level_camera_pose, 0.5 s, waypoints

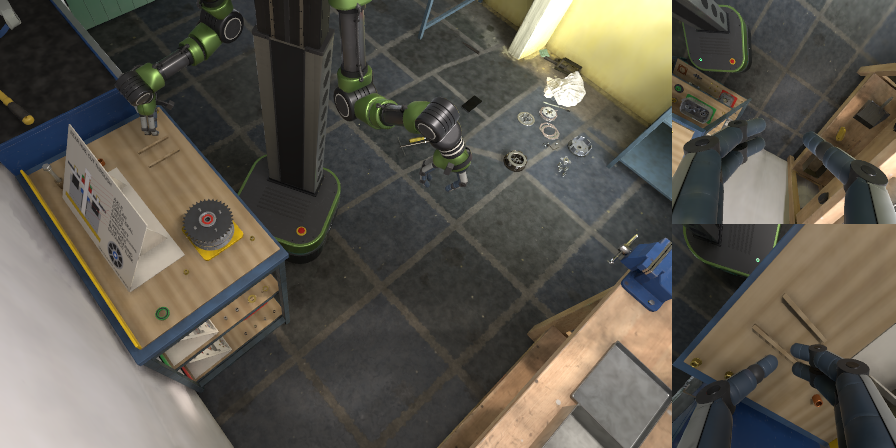R -526 1215 945, -8 99 -12, 4 -12 -99, 14, tips 0 -15 144, 12 15 146, -12 15 146. L 345 977 618, 0 100 0, 93 0 -37, 40, tips 0 29 145, 12 -28 147, -12 -28 146. Base. Camera 2176, 6 89 45, 100 -7 0
R369804486492599488504488401014t500500500i500500500m500500500 L586744405500600500593500463040t500500500i500500500m500500500 B500500500

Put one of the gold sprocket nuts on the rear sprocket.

R347816512500600501497501400017t500497501i500501501m500502501
